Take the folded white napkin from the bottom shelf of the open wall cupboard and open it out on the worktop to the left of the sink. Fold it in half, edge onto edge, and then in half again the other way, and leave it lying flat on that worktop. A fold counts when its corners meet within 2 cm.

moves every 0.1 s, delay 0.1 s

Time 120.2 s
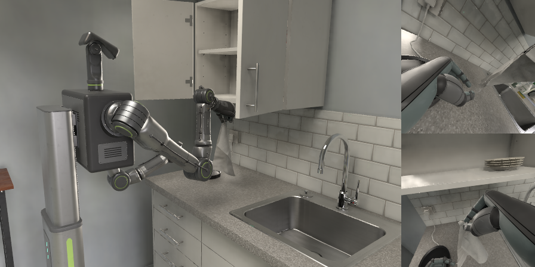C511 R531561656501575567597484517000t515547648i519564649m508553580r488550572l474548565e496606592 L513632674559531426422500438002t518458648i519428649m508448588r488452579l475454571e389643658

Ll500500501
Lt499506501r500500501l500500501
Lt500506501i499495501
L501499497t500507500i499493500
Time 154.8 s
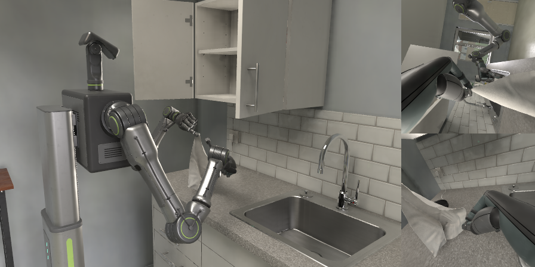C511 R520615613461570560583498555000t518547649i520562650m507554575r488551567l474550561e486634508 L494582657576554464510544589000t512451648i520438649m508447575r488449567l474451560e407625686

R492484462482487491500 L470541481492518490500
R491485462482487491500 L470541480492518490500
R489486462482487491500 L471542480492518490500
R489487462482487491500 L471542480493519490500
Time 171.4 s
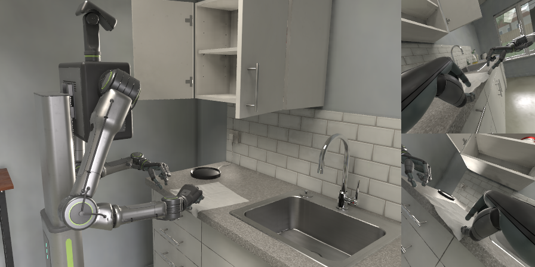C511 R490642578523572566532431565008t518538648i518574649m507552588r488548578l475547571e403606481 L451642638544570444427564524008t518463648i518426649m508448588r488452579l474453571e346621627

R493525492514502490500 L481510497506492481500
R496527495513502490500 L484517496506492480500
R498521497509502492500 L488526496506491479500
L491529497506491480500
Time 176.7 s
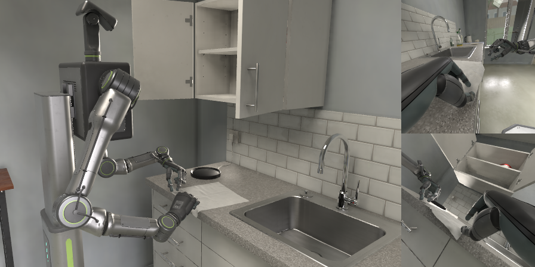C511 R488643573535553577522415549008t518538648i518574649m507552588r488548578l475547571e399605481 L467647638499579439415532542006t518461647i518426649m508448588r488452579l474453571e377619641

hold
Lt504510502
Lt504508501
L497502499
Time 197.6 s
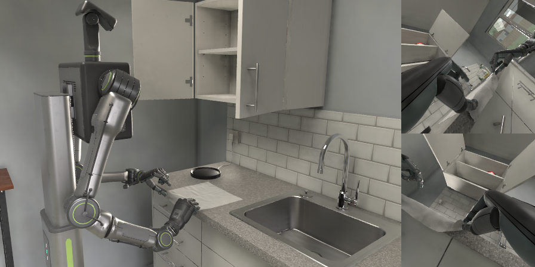C511 R491649581550534580518406528000t518547649i520562650m507552588r488548578l475547571e401612498 L457645631577552463462584538036t518481648i518408649m507448589r488452579l475454571e346619615

Rt501512496i501488496m500500496r500500496l501500497
Rt502515495i502487495
Rm500500496r500500496l501501497
Rt502515495m500500496r500500497l501501497
Rm500500496r500500497 L498500503499499505500t500504500i500496500
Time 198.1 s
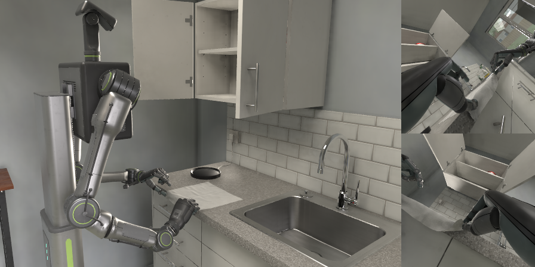C511 R491649581550534580518406528000t517547649i520561649m507552584r488548574l475547568e401612498 L457645631577552463462584538036t518481648i518408649m507448589r488452579l475454571e346619615

Rm500500496r500501497l500500497 L496501506498498512500t500507500i500493500
Rm500500496r500501497l500500497 L494501509497497518500t500507500i500493500
Rr500501497 L493501511496496521500
Rm500500497r499501497l500501497 L493501512495496522500
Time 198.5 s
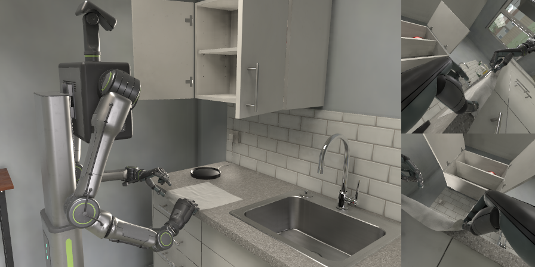C511 R491649581550534580518406528000t517547649i520560649m507552579r489549570l475548564e401612498 L456646633572559463453580536044t517487648i518401649m507448589r488452579l475454571e345619615

Rm500501497 L493501512495495523500
Rr499501498 L494502512495496523500
Rr500502499l500501499 L494502511495496523500
Rr500502499 L494503511495496523500
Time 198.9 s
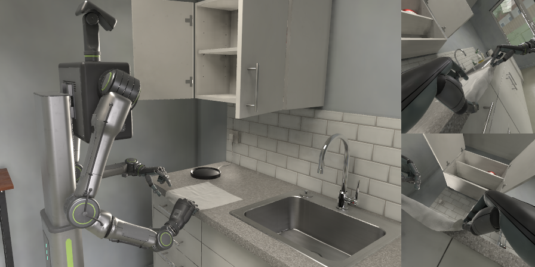C511 R491649581550534580518406528000t517547649i520560649m507553575r488550568l474549561e401612498 L453647637556574462432567529047t517488648i518400649m507448589r488452579l475454571e344619615

L495503511496495522500
L496506510497496518500
L497510508498498512500
L499514506
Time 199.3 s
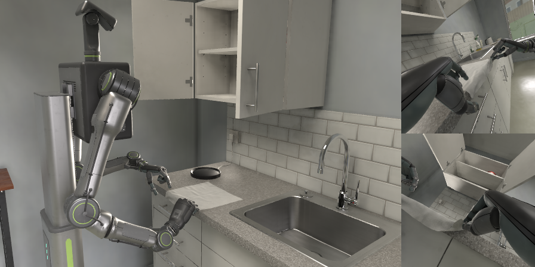C511 R491649581550534580518406528000t517547649i520560649m507553575r488551567l474549561e401612498 L451649640538583460416550523047t517488648i518400649m507448589r488452579l475454571e346619618

L500517505
L500514503
hold
hold
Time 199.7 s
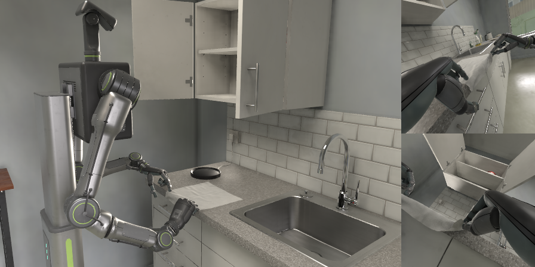C511 R491649581550534580518406528000t517547649i520560649m507553575r488551567l474549561e401612498 L451654642534585459414545522047t517488648i518399649m507448589r488452579l475454571e347620621

hold
L500502500
hold
Li499502500
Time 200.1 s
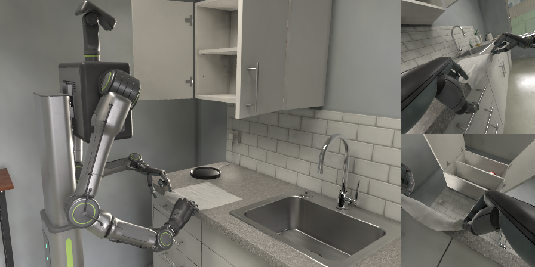C511 R491649581550534580518406528000t517547649i520560649m507553575r488551567l474549561e401612498 L450655642535584459414546522048t517488648i518398649m507448589r488452579l475454571e346620621

Li499503500
hold
L502502502
L505502504i500504500
L508502507
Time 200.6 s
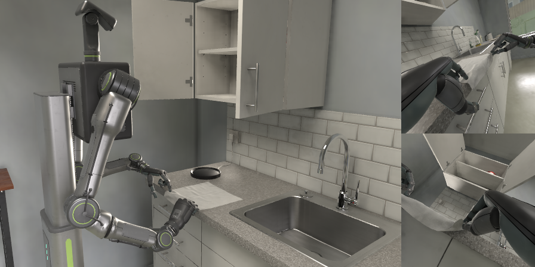C511 R491649581550534580518406528000t517547649i520560649m507553575r488551567l474549561e401612498 L451655642535584459414546522048t518489648i518398649m507448589r488452579l475454571e347620621

L509502508
L509502507
L507502506
Li499504500
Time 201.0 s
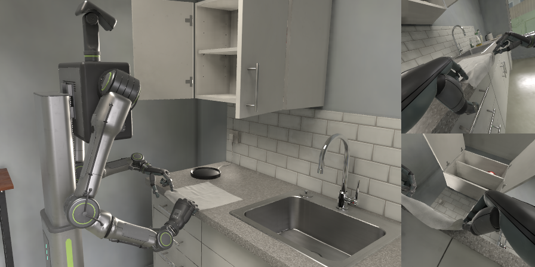C511 R491649581550534580518406528000t517547649i520560649m507553575r488551567l474549561e401612498 L454655644535584459414546522048t518489648i518399649m507448589r488452579l475454571e349621624

L502501502
L500497500
L500494500
L500494500
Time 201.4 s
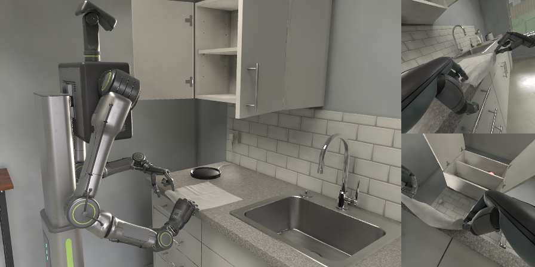C511 R491649581550534580518406528000t517547649i520560649m507553575r488551567l474549561e401612498 L455654645535584459414546522047t518489648i518399649m507448589r488452579l475454571e350621626

L500495500
Li500498500
Li500497500
hold
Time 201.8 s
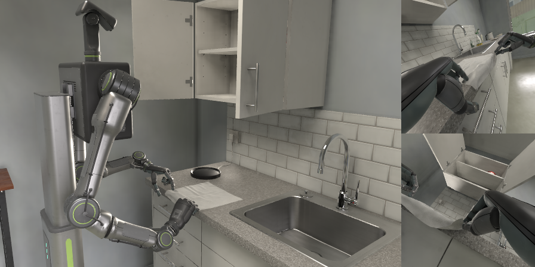C511 R491649581550534580518406528000t517547649i520560649m507553575r488551567l474549561e401612498 L455653645534585459414545522046t518489648i517402649m507448589r488452579l475454571e350621625

hold
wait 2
L495497496
L491495493
L489498492
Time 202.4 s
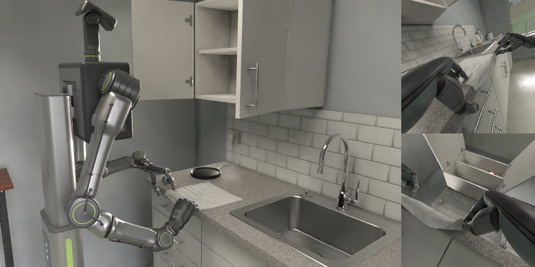C511 R491649581550534580519406529000t517547649i520560649m507553575r488551567l474549561e401612498 L454653645534585459414545522047t518489648i517400649m507448589r488452579l475454571e350621625

L491503493
L494508496
L497508498
L499505500
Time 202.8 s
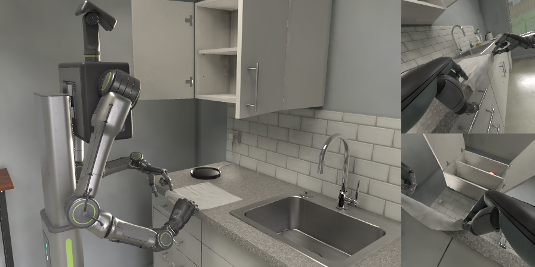C511 R491649581550534580518406528000t517547649i520560649m507553575r488551567l474549561e401612498 L452654643534585459414545522047t518489648i517400649m507448589r488452579l475454571e348620622

hold
L502501503
L505501504
L508501506
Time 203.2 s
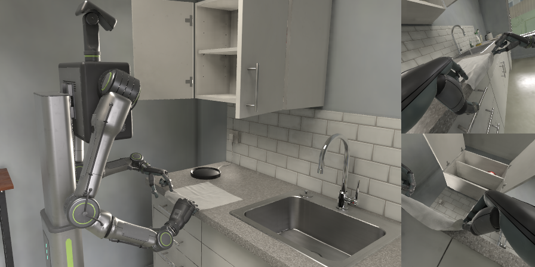C511 R491649581550534580518406528000t517547649i520560649m507553575r488551567l474549561e401612498 L452654643534585459414546522048t518489648i518399649m507448589r488452579l475454571e348620622

L508501506i500501501
L506501505
hold
Li500503500
